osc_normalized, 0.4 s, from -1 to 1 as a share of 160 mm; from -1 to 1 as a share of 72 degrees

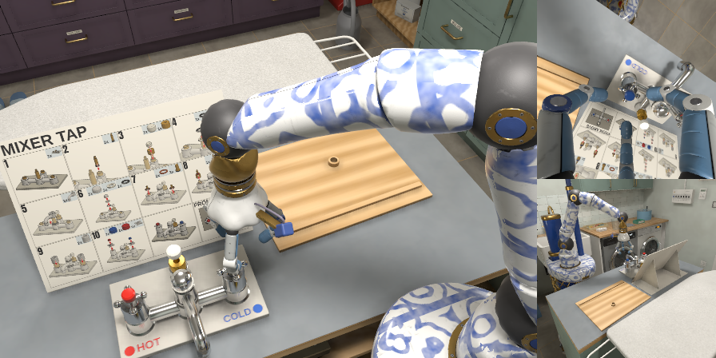R 349 321 181, 0 0 -100, 2 100 0, 61, tips 0 -37 140, 34 19 141, -34 19 141. Base. Camera -121 432 853, 64 -22 -73, -35 -94 -3

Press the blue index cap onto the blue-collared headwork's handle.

[-0.073, -0.082, 0.260, 0.000, 0.000, 0.000, -0.18, 0.000, -0.042, 0.010, 0.040, 0.022, 0.010, -0.041, 0.022, 0.012, 0.000, 0.000, 0.000]
